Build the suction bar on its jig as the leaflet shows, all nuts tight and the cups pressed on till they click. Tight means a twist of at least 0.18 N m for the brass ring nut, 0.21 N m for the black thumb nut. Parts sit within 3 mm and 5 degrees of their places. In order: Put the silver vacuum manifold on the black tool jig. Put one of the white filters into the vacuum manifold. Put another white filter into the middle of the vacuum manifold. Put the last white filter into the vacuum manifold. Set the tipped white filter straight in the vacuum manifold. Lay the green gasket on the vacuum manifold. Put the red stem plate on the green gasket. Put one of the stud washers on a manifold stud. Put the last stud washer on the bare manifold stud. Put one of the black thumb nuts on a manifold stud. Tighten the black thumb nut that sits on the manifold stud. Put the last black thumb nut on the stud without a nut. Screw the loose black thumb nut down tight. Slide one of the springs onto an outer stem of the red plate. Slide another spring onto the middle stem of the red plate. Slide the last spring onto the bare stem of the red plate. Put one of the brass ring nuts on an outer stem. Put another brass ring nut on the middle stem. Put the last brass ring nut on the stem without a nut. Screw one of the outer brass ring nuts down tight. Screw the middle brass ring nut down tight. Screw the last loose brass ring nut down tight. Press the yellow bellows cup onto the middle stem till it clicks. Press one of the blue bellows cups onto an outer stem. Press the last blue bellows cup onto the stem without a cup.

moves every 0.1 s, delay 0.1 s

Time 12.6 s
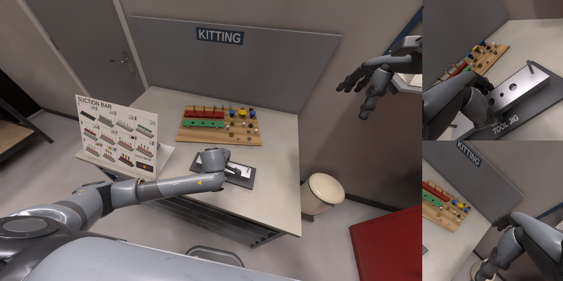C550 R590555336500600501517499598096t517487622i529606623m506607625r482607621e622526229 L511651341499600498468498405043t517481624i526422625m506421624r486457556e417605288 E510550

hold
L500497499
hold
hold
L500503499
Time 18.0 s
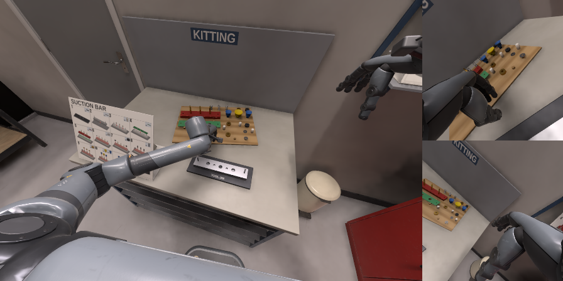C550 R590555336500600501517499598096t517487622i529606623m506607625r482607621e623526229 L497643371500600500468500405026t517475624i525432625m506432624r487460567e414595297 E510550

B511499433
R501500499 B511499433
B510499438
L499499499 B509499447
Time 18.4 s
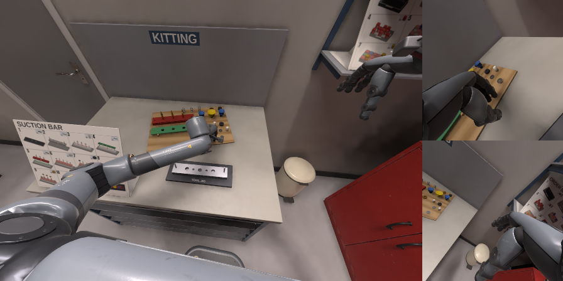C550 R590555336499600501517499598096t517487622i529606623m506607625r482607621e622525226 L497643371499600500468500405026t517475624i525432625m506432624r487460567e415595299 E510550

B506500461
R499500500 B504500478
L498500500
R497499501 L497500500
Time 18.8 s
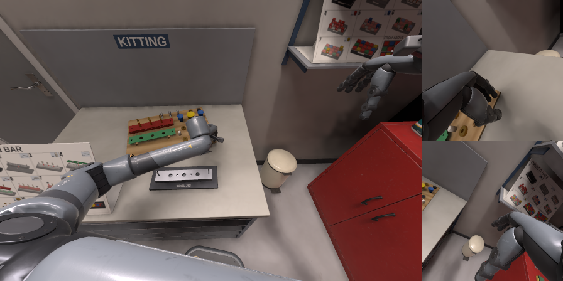C550 R590555336499600501517499598096t517487622i529606623m506607625r482607621e622525229 L497643371499600500468500405026t517475624i525432625m506432624r487460567e413595297 E510550

hold
hold
hold
hold
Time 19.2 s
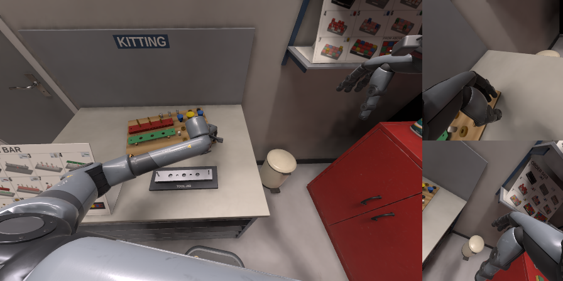C550 R590555336500600501517499598096t517487622i529606623m506607625r482607621e623526229 L497643371499600500468500405026t517475624i525432625m506432624r487460567e414595297 E510550

L492500504500498500500
L481500510500495500500
L469500516500491500500
L461501520500488500500
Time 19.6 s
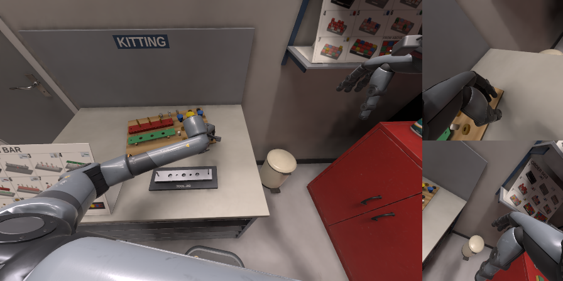C550 R590555336499600501517499598096t517487622i529606623m506607625r482607621e622526229 L491643374499600500473500404026t517475624i525432625m506432624r487460567e411595296 E510550

L457501523500486500500
L455501524500484500500
L454501524500484501500e491494499
L454501524500484501500e492493501
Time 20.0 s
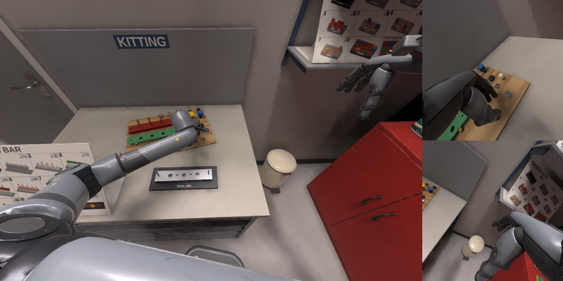C550 R590555336500600501517499598096t517487622i529606623m506607625r482607621e623526229 L475643383500600500492500400026t517475624i525432625m506432624r487460567e408594294 E510550

L456500524501485500500e495494501
L459500522500487500500
L467500517500490500500
L478501511500493500500
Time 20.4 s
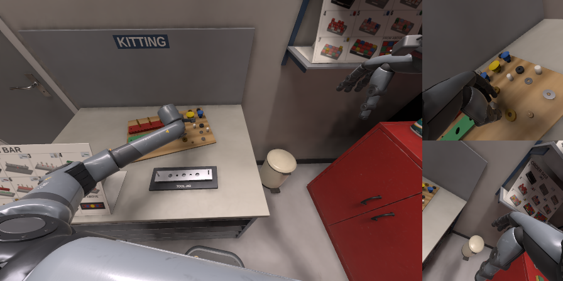C550 R590555336500600501517499598096t517487622i529606623m506607625r482607621e623526229 L455644393499600500514500401026t517475624i525432625m506432624r487460567e406591295 E510550

L489500506
hold
L500500500501500501500
hold
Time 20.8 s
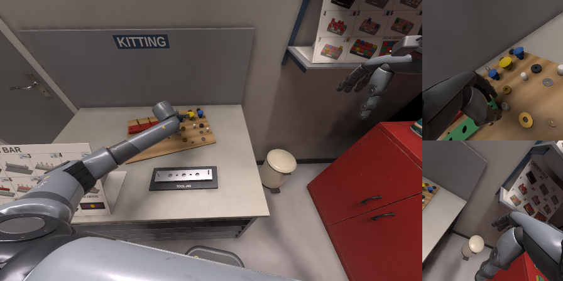C550 R590555336500600501517499598096t517487622i529606623m506607625r482607621e623526229 L449643396500600499520500402026t517475624i525432625m506432624r487460567e405591295 E510550

hold
hold
L507504499
L513509498
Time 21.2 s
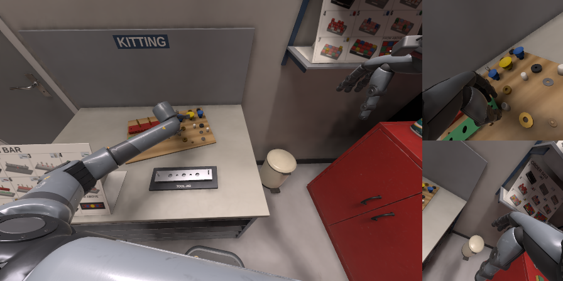C550 R590555336500600501517499598096t517487622i529606623m506607625r482607621e623526229 L449644396499600500520500402026t517475624i525432625m506432624r487460567e405591295 E510550

L510511499
L503512500
L500512500
L499511499
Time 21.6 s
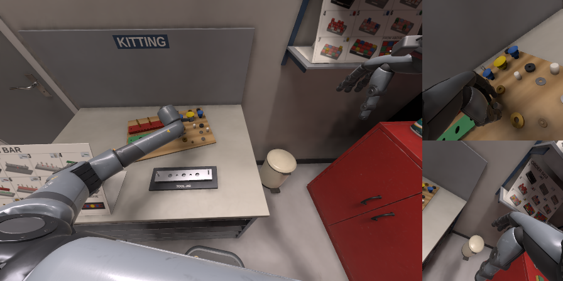C550 R590555336500600501517499598096t517487622i529606623m506607625r482607621e622526229 L453648396499600500520500402026t517475624i525432625m506432624r487460567e408593295 E510550

L500507499
hold
hold
Lt500496500i500504500m500502501
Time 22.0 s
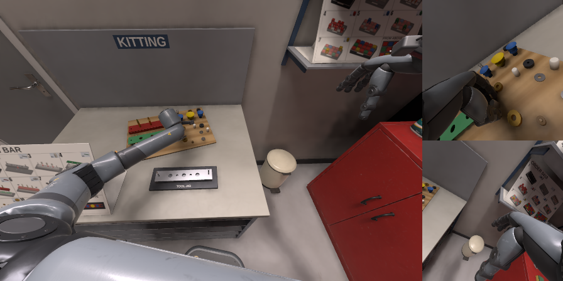C550 R590555336500600501517499598096t517487622i529606623m506607625r482607621e623526229 L453651395499600500520500402026t517475624i525432625m506432624r487460567e409594295 E510550

Lt500494500i499506500m500504501
Li499506500m500505500
Lt500495500i499507500m500506500
Lt500495500i499507500m500506500
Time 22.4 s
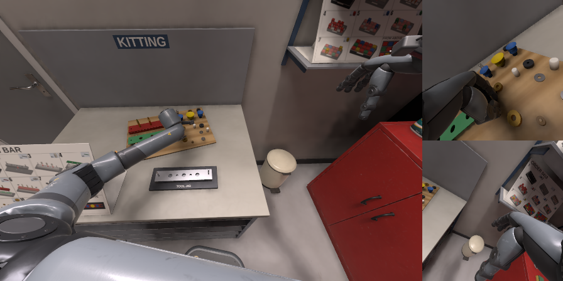C550 R590555336500600501517499598096t517487622i529606623m506607625r482607621e623526229 L453651395499600500520500402016t517469624i525438625m506436625r487460567e409594295 E510550

Lt500495500i499507500m500506500
Lt500497500i499507500m500506500
Lt500496499i500503499m500502499
Lt501492497i500504497m500503497r500500498
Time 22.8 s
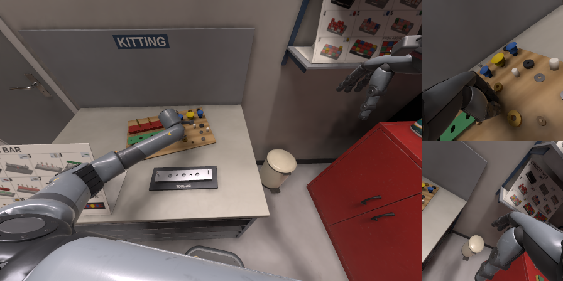C550 R590555336500600501517499598096t517487622i529606623m506607625r482607621e622526229 L453651395499600500520501402009t517468624i524443626m506441626r487460567e409594295 E510550

Lt501487496i500505497m500504497r500500497
hold
Lt501489497r500500497
Lt501490497r500500497
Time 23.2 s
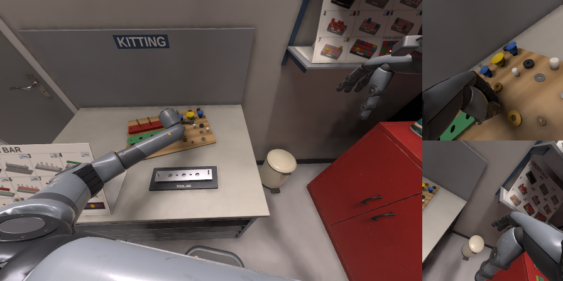C550 R590555336500600501517499598096t517487622i529606623m506607625r482607621e623526229 L453651395499600500520500402007t517466624i524444625m506441625r487460564e409594295 E510550

Lr500500497
hold
L500499500r500500497
L500496500
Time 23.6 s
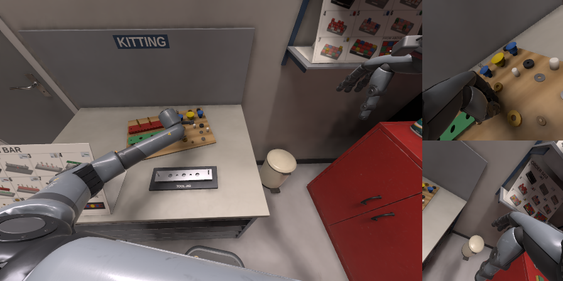C550 R590555336500600501517499598096t517487622i529606623m506607625r482607621e623526229 L453651395499600500520500402007t517466623i524443625m506441625r487460561e409594295 E510550

L499492500
L499488500r500499498
L501486499
L503487493
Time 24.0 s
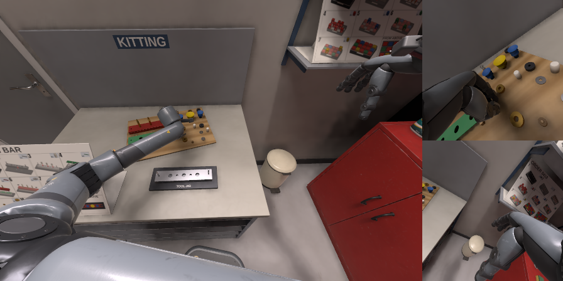C550 R590555336500600501517499598096t517487622i529606623m506607625r482607621e623526229 L453647395499600500520501402007t517466623i524443625m506441625r487459558e408593295 E510550

L507490485r500499499
L512490474e489500491
L516489464
L518490459
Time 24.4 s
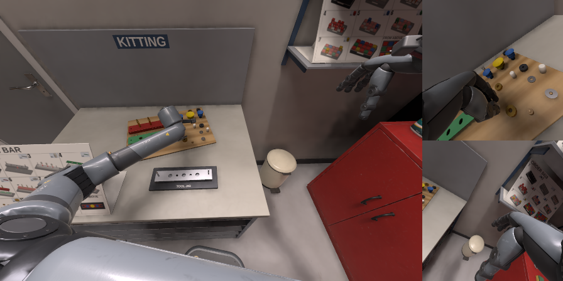C550 R590555336500600501517499598096t517487622i529606623m506607625r482607621e623526229 L457642387499600501520501402007t517466623i524443625m506441625r487458557e405593292 E510550

L519493456
L520495455
L520496455e496506487
L521497454e498506488
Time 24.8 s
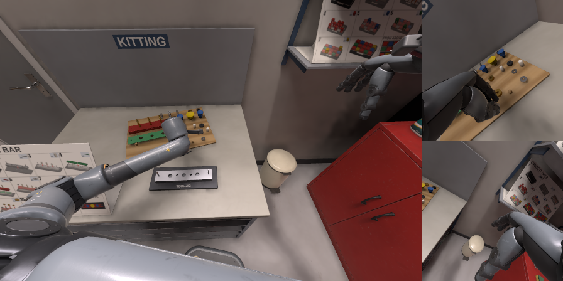C550 R590555336500600501517499598096t517487622i529606623m506607625r482607621e623526229 L466639368499600501520501402007t517466623i524443625m506441625r487458557e401596285 E510550

L521499454e500508488
L521501454
L520502455
L520504457
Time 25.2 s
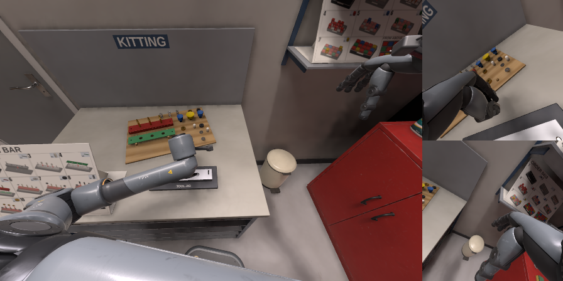C550 R590555336500600501517499598096t517487622i529606623m506607625r482607621e623526229 L474639348499600501520501402007t517466623i524443625m506441625r487458557e400599280 E510550

L518506461
L514506469
L510505478
L505503489e502502500
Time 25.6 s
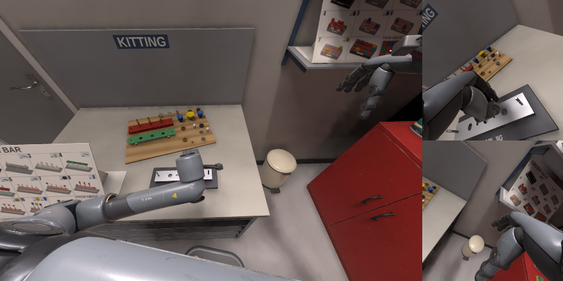C550 R590555336500600501517499598096t517487622i529606623m506607625r482607621e622526230 L481641333499600501520501402007t517466623i524443625m506441625r487458557e403604274 E510550

Le500499503
L500501501499500500500
hold
L500500500
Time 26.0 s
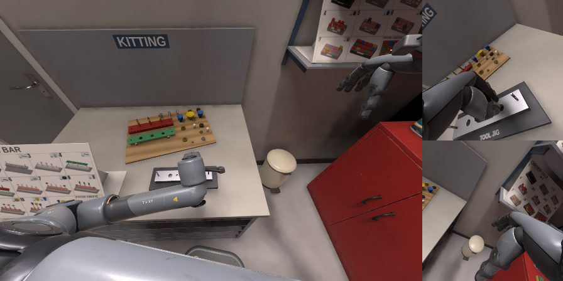C550 R590555336500600501517499598096t517487622i529606623m506607625r482607621e623526229 L482642331499600500520500402007t517466623i524443625m506441625r487458557e403604274 E510550

hold
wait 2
L501505501
L501509501501500500500
L501509501
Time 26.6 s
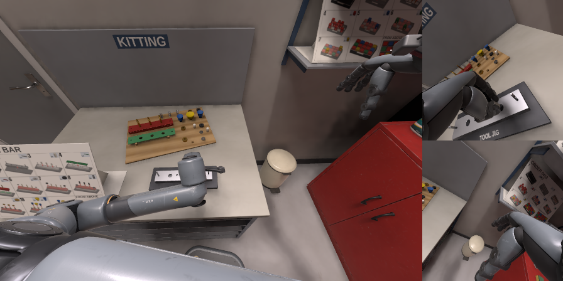C550 R590555336500600501517499598096t517487622i529606623m506607625r482607621e623526229 L483643331499600500520500402007t517466623i524443625m506441625r487458557e404605274 E510550

L501506500
hold
L500501501
L499501501
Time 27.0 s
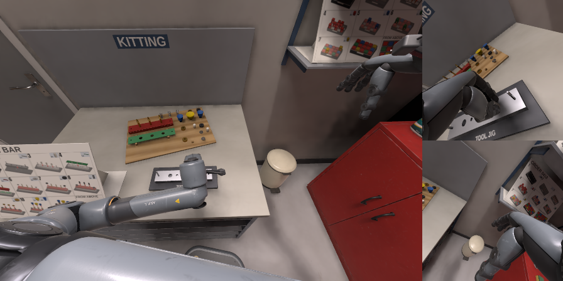C550 R590555336500600501517499598096t517487622i529606623m506607625r482607621e623526229 L483645331499600501520501402007t517466623i524443625m506441625r487458557e404605274 E510550

L498501501
L499500500
L500500499
L501502499
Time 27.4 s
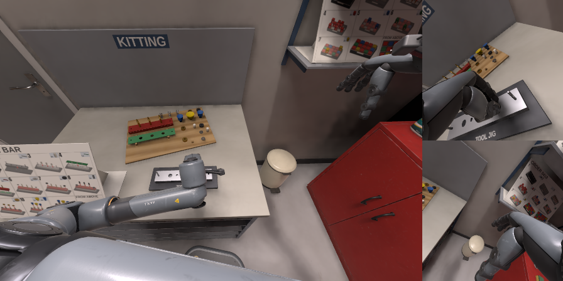C550 R590555336500600501517499598096t517487622i529606623m506607625r482607621e623526229 L483645332499600501520501402007t517466623i524443625m506441625r487458557e404605273 E510550

L500504500
L500503500
hold
hold
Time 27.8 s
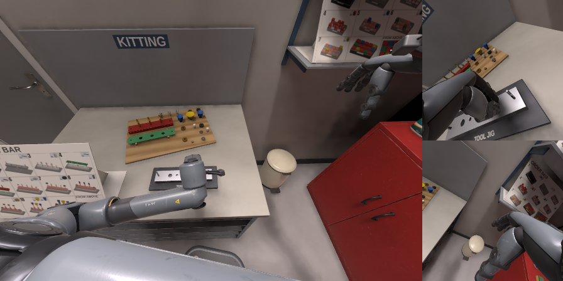C550 R590555336500600501517499598096t517487622i529606623m506607625r482607621e623526229 L483647332499600501520501402007t517466623i524443625m506441625r487458557e404605273 E510550

L500505500
L500509500t500493498i500504499m500504499r500499500
Lt500498499i500502499m500501499
Lt501500500i500499500m500499500r500501500
